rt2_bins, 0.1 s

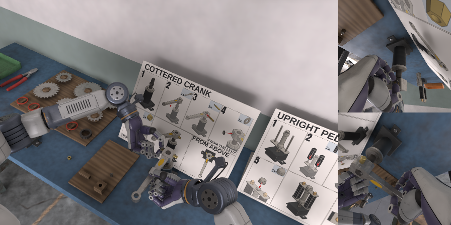R 464 -5 133, -1 100 0, 4 0 -100, 1, tips 17 36 106, 18 59 108, 7 45 63, -10 43 56, -22 42 51. L 564 1 129, -1 -100 -3, 43 -3 90, 2, tips 18 -34 106, 18 -58 108, 7 -45 63, -10 -43 56, -22 -42 51. Base. Camera 109 -196 775, 66 28 -70, 48 -87 10

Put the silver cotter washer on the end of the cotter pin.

0 128 128 128 128 128 128 254 128 128 128 128 128 128 128 128 128 128 128 128 128 128 128 128 127 128 128 128 126 255 128 128 128 128 128 128 128 128 128 128 128 128 128 128 128 128 128 128
